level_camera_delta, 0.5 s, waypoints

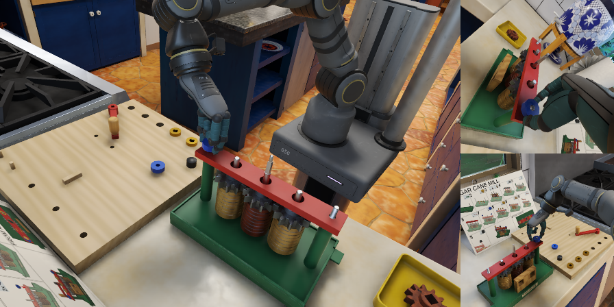R 1 309 428, 0 100 0, 54 0 -84, 14, tips 11 22 105, 13 58 105, 5 37 62. Base. Camera 471, 7 61 79, 99 -11 0

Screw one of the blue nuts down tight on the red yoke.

R501500500500500500503t486499500i513500500m500500500 B500500500
